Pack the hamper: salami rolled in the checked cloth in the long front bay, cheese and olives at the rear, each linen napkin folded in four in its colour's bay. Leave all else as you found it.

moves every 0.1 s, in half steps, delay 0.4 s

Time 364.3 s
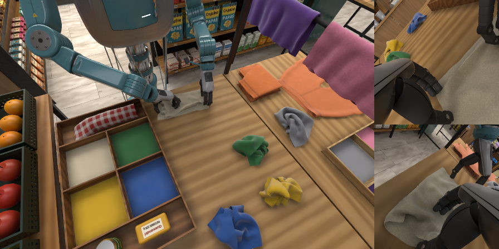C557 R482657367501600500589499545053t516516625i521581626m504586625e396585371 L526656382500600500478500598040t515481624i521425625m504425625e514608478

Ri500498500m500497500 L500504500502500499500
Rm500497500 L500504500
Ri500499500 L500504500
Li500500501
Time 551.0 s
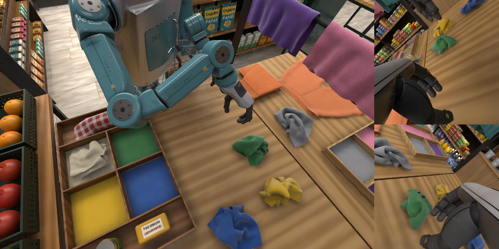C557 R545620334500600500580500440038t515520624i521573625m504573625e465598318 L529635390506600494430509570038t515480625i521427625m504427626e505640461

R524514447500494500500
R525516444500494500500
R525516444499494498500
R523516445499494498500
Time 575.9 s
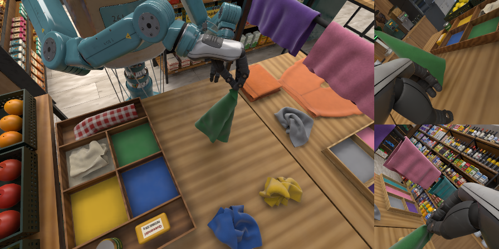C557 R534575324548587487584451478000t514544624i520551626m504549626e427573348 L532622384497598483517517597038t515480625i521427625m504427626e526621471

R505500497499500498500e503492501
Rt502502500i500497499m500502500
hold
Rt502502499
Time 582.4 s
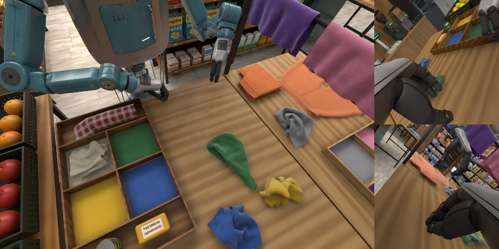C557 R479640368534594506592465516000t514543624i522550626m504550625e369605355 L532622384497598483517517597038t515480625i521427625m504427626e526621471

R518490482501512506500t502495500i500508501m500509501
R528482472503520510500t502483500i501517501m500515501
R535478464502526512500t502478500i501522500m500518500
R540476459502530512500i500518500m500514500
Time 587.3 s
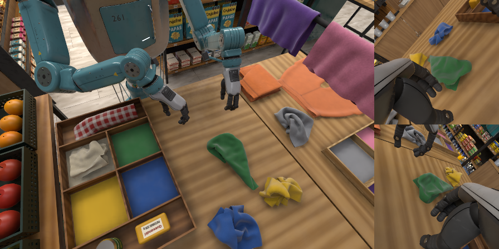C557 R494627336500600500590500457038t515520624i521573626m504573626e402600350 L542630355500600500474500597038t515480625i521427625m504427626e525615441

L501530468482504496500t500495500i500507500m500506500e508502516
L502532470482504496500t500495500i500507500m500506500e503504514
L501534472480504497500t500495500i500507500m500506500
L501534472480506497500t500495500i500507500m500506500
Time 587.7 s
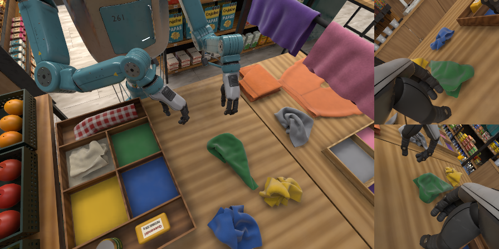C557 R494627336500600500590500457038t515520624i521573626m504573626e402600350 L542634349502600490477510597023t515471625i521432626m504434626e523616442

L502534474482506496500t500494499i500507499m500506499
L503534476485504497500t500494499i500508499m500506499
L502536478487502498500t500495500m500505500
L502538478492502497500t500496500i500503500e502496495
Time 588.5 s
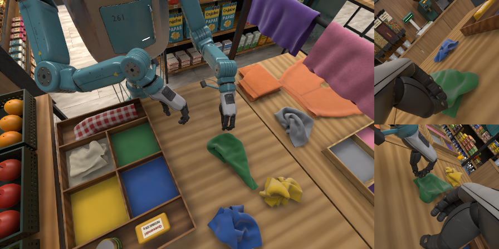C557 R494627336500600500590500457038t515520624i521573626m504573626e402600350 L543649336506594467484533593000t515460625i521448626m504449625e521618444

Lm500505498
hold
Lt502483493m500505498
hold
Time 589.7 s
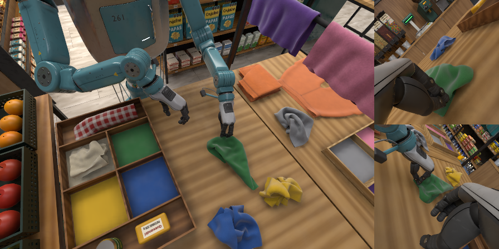C557 R494627336500600500590500457038t515520624i521573626m504573626e402600350 L544655333506594466484534593000t514455623i524453625m504451625e522616442

hold
L500502500
hold
L500502500
L499502498
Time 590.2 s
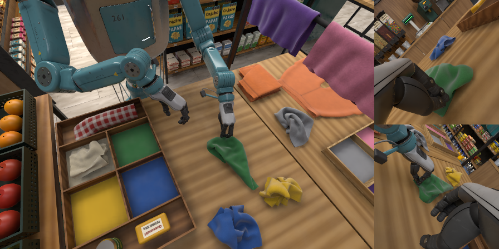C557 R494627336500600500590500457038t515520624i521573626m504573626e402600350 L544656333506594466484534593000t514455623i524453625m504451625e522616442

L499502498
hold
hold
hold
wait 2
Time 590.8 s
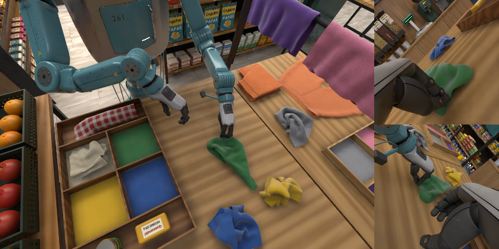C557 R494627336500600500590500457038t515520624i521573626m504573626e402600350 L544656333506594466484534593000t514455623i524453625m504451625e522616441

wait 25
L500502500
L502504499
hold
L499502498
L499502498
L499502498
L500504500
hold
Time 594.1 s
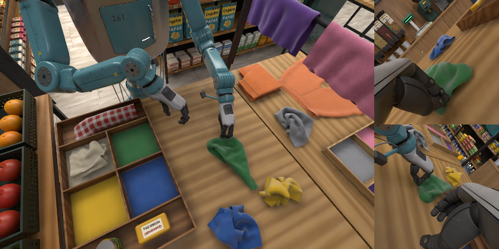C557 R494627336500600500590500457038t515520624i521573626m504573626e402600350 L544657333506594466484534593000t514455623i524453625m504451625e522616441

hold
hold
L500504500
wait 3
L497504506
L491506514
L486506521m501506497
L483508524501500502500
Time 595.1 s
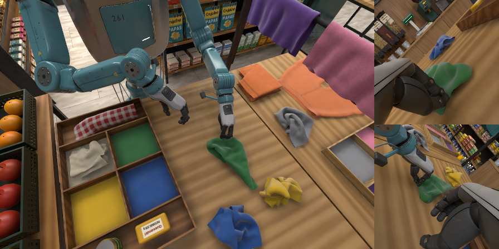C557 R494627336500600500590500457038t515520624i521573626m504573626e402600350 L544657332506594466484534593000t514455623i524453625m504451625e522616441

L482510525t503485494
L481512528m500506497
L481514528
L481514528
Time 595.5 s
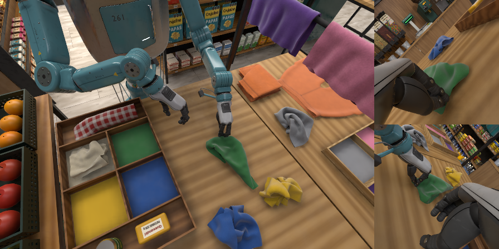C557 R494627336500600500590500457038t515520624i521573626m504573626e402600350 L542657335506594466484535592000t514454623i524453625m504451625e521618444

L482516530
L480518531
L480518531
L480518531
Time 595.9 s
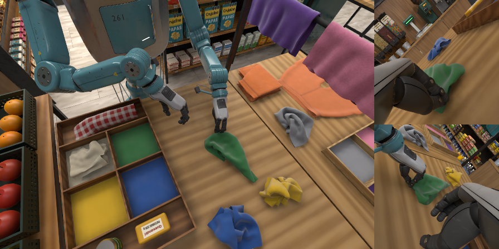C557 R494627336500600500590500457038t515520624i521573626m504573626e402600350 L538657341506594465484535592000t514453623i524453625m504450625e519621451

L480518531
L481520533
L481520533
L478520532
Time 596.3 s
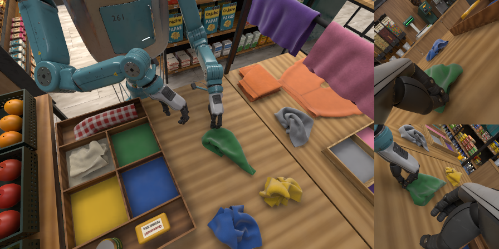C557 R494627336500600500590500457038t515520624i521573626m504573626e402600350 L535657346506593465484536592000t514453623i524453625m504450625e517623455

L478520532
L478520532
L481520533
L483520532
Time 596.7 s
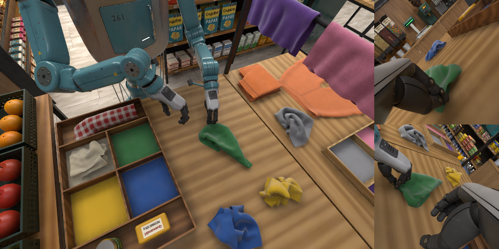C557 R494627336500600500590500457038t515520624i521573626m504573626e402600350 L530657352506593464484536592000t514453623i524453625m504450625e514626462

L484520526
L488520520
hold
hold
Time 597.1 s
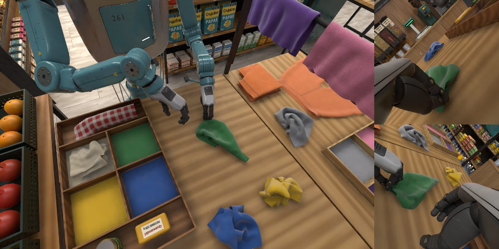C557 R494627336500600500590500457038t515520624i521573626m504573626e402600350 L527657357506593464484536592000t514453623i524453625m504449625e512627467

hold
hold
L499502503t503489495i496508496m500506497
L498502505510500502500t502503500i497497500m500495500
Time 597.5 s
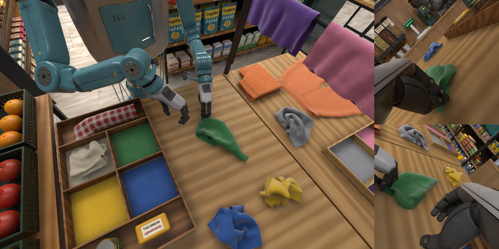C557 R494627336500600500590500457038t515520624i521573626m504573626e402600350 L525657359506593464484536592000t514452623i524453625m504449625e510627470

L500492504513500502500t501520502i498482502m500485501
L501480502513500504500t502525502i499478501m500481501
L503470501513500504500t502523502i500477501m500486500
L503468501517504502500i499488499m500490499
L504470503522510502500
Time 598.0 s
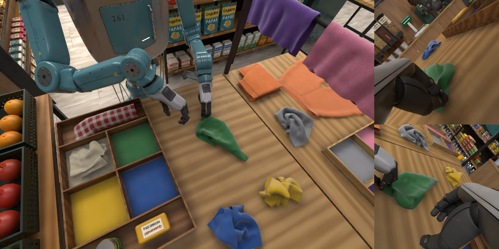C557 R494627336500600500590500457038t515520624i521573626m504573626e402600350 L525657360506595469484532593000t513454622i522450625m504447625e511627469

L505472504523514501500
L508476507524516503500
L510478511524516503500
L509480509520514503500
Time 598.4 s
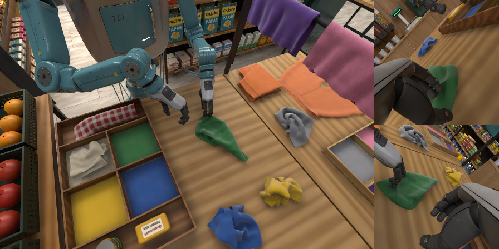C557 R494627336500600500590500457038t515520624i521573626m504573626e402600350 L525650361502598482487518597037t515479625i521427625m504428625e516625463

L506486508514510502500
hold
L500498500503502501500
hold
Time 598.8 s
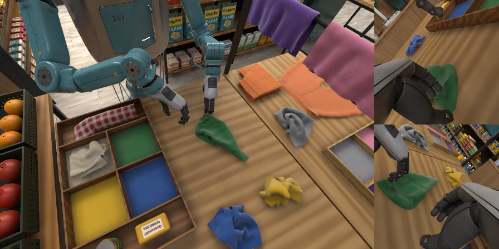C557 R494627336500600500590500457038t515520624i521573626m504573626e402600350 L527645364500600498498502600038t515480625i521427625m504427625e524620457

hold
hold
Le477510494
Le455520487
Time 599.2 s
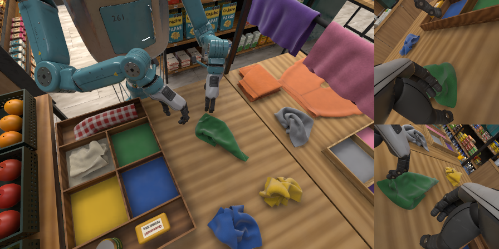C557 R494627336500600500590500457038t515520624i521573626m504573626e402600350 L527645364499600502500498600038t515480625i521427625m504427625e526619455

Le446522483
Le448518482
hold
Le484504495
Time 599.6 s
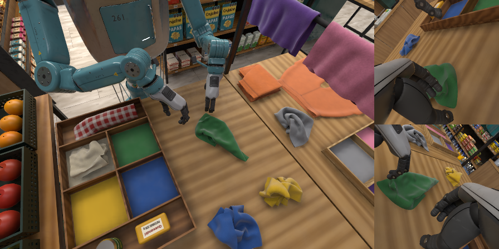C557 R494627336500600500590500457038t515520624i521573626m504573626e402600350 L527644364499600502500498600038t515480625i521427625m504427625e524620455

L503500501
hold
hold
L499500494500506500500t500499499
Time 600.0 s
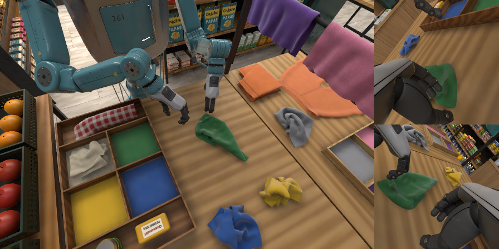C557 R494627336500600500590500457038t515520624i521573626m504573626e402600350 L527645364499600502500498600038t515480625i521427625m504427625e514624451

L497502490499514498500e524490499
L497504486497524499500e540484499
L496508484498532501500e537482492
L496512484498534501500
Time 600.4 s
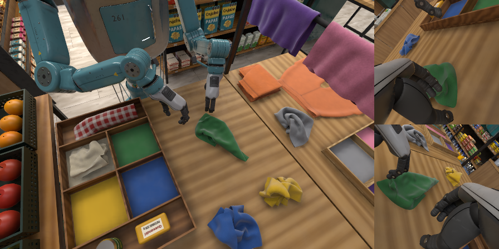C557 R494627336500600500590500457038t515520624i521573626m504573626e402600350 L527645364499600502502498600038t515480625i521427625m504427625e514623451

L496514484498534501500
L497516486498534501500
L498518488499534498500
L496524488499528498500
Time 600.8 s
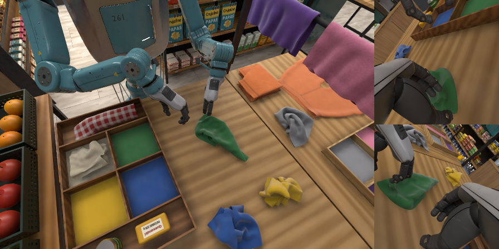C557 R494627336500600500590500457038t515520624i521573626m504573626e402600350 L527646361500600501523499597037t515479624i521427625m504427625e521620449

L494528489500518500500
L496526493498512501500
L498522496500508500500
L499512498500504500500
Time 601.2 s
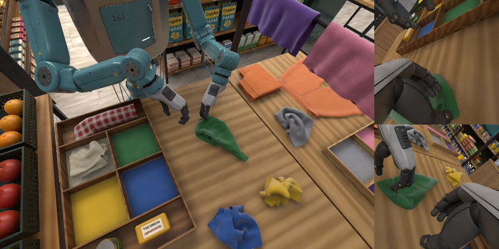C557 R494627336500600500590500457038t515520624i521573626m504573626e402600350 L526650358501600500545500589037t515479624i521427625m504427625e524617445

L499504498
hold
hold
hold
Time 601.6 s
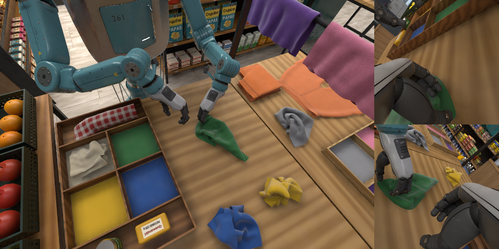C557 R494627336500600500590500457038t515520624i521573626m504573626e402600350 L525655357500600500551500586037t515479624i521427625m504427625e524617444

hold
L500504500
L500506500
L500508500
L500508500
L500508500
L500506500t500494500i500504500m501501500
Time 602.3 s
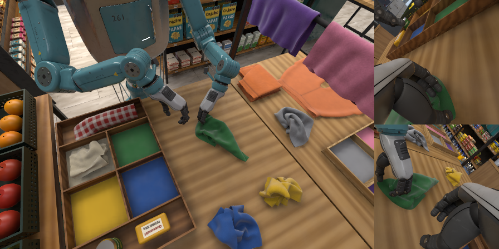C557 R494627336500600500590500457038t515520624i521573626m504573626e402600350 L525655357500600500551500586037t515479624i521427625m504427625e524617444

L501508502t501489498i500507499m501503499
Lt501486497i500509498m500505499
Lt501492499i500505499m500504500
Lt500499500i500501500
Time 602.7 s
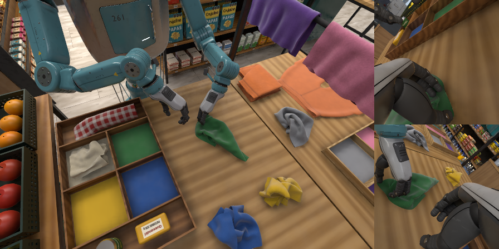C557 R494627336500600500590500457038t515520624i521573626m504573626e402600350 L525657356500600500551500586037t515479624i521427625m504427625e523617444

L501506502t499503501i500499501
L501508502t499504501
Lt500504501i500498501m500500501
Lt500504501
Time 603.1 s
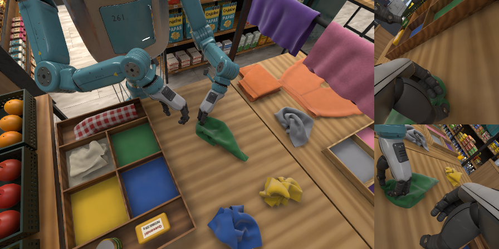C557 R494627336500600500590500457038t515520624i521573626m504573626e402600350 L525657356500600499551501586019t516467622i521435624m504431624e523617444

hold
Lt500503501
Lt500503501
hold
Lt500503501i500498501
hold
L501508502
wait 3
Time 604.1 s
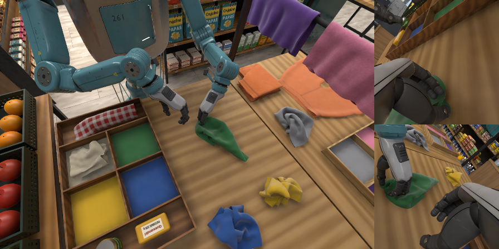C557 R494627336500600500590500457038t515520624i521573626m504573626e402600350 L525657356500600499551501586023t515471623i521435625m504432625e523617444

L502508504
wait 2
Lt500500501i500499500m500501500
Lt500496500i500502500m500502500
Lt501493498i500504499m500503499
Lt501493498i500505499m500504499
Lt501494499i500504499
L499506503
Lt500498500i500502500m500501500
L501506502t500498500i500502500m500502501
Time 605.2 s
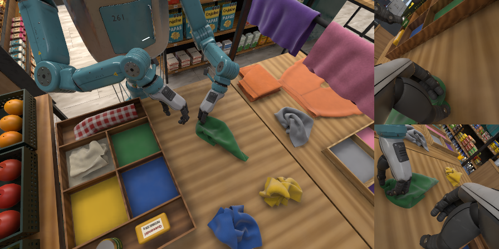C557 R494627336500600500590500457038t515520624i521573626m504573626e402600350 L525657356500600499551500586016t516467623i521437624m504434624e523617444

L501508502i500502500m500502500
Lt500498499i500502500m500502500
Lt500497499i500502500m500502500
hold
Li500502500
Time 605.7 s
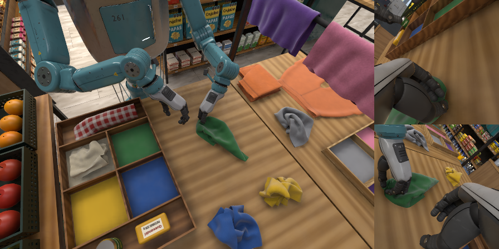C557 R494627336500600500590500457038t515520624i521573626m504573626e402600350 L525657356500600499551501586006t516461622i521442624m504439624e523617444

hold
Lm500501500
Lt500498500i500501500
hold
L502510504i500501500
Li500502499m500502500
hold
Lt500498499
hold
Li500502500
Lt500494498i500504499m500502500
Lt501487495i500509497m500505499
Lt502482493i499511496m500506498
hold
Lt502482492i499512495m500505498
Lt502482492i500513495
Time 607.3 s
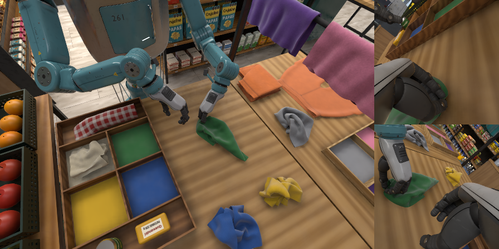C557 R494627336500600500590500457038t515520624i521573626m504573626e402600350 L525657356500600499551501586001t516460622i521445624m504442624e523617444

hold
Lm500505498
Lt502481492
Lm500505499
hold
L499510503t502480491i499514494m501506498
hold
L499508503
R497500499500498500500 L499500503
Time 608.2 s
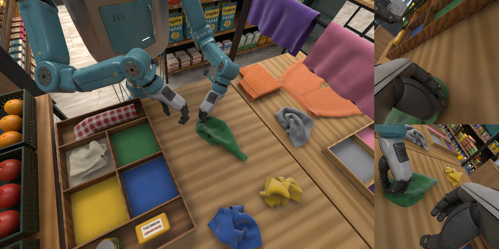C557 R494627336500600500590500457038t515520624i521573626m504573626e402600350 L525657356500600499551501586000t516459622i521445624m504445624e523617444

R491500500 L499490503501498502500
R487500500499496498500 L498474501500496500500
R485500501499494498500 L497462499498494501500
R483500502499494498500 L497458499498494501500
R482502500499496498500 L499460498499494503500
R482500500501494497500 L498460496499496503500
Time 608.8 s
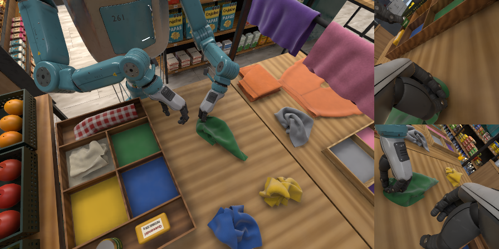C557 R493627336500600500591499458038t515520624i521573626m504573626e400600350 L525655356500600499550501586000t517458622i521445624m505446624e524617444

R482500500501494497500 L498458496498494501500m500505498
R482500500498494496500 L498458496496492502500
R482500500 L498460496495490503500
R483500502499496498500 L495460496495490503500
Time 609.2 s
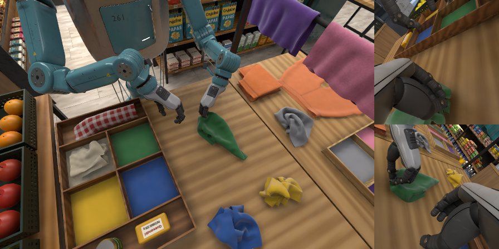C557 R489627336502600499593498462038t515520624i521573626m504573626e395601349 L525647356499600498546502589000t517458622i521445624m505446623e525616444

R482502500499494498500 L495460496495492503500i498515494
R482502500499494498500 L495460496494492501500
R482500500501494497500 L497460495494490501500i499515494m500505498
R482500500501494497500 L496460493493490504500t502479491
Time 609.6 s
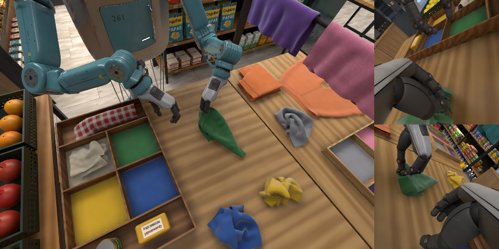C557 R485627336504600498594495466038t515520624i521573626m504573626e391601349 L524638355498600495541505591000t517458622i521445624m504446624e525616443

R484500499499496498500 L496460493493490504500
R484500499499496498500 L496460493495490503500
R483500502499494498500 L496462493495490503500i499515494m501505498
R485500501499496498500 L496470493496492500500t503480491i499516493
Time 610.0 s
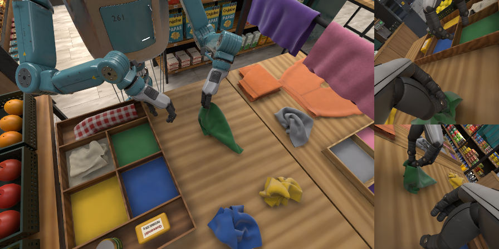C557 R481627336506600498595494470038t515520624i521573626m504573626e386602349 L523629354497599490534510593000t516459623i520445624m504447624e525615442

R491502500499498498500 L497480495496496500500
R496502500500498500500 L499490498498498501500
L500496500
hold
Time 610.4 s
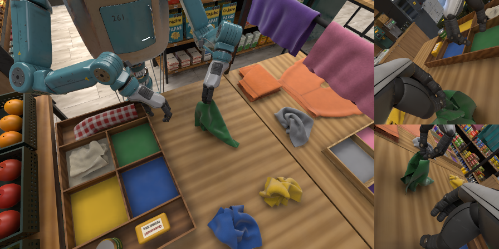C557 R478627336508600498596492474038t515520624i521573626m504573626e381602349 L523621352495599486527515595000t515457622i520445625m504448623e525614441

hold
hold
hold
hold
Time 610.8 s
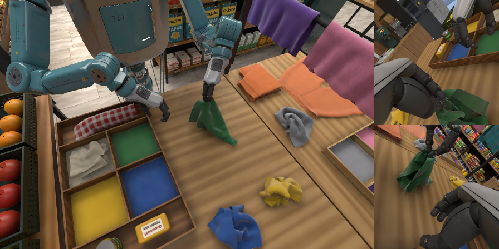C557 R477627336508600498596492475038t515520624i521573626m504573626e381601349 L522618352495599484526516595000t515457623i519445625m505448624e525614440

hold
hold
hold
hold
